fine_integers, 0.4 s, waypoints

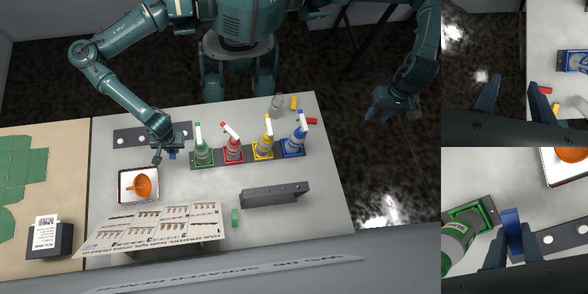R 415 -314 133, 0 0 -100, -12 -99 0, 21. L 434 375 254, 14 -4 -99, -26 -97 0, 40. Base. Camera 749 -167 1021, -34 3 -94, 13 99 -1
41491,-31371,13339,-31352,1888,-25,2072,43430,37464,25415,30900,-4016,2181,4028,0,0,0

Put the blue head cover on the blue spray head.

41286,-30923,21438,-31362,1881,43,0,43424,37446,25399,30900,-4017,2183,4028,-19,-27,-1
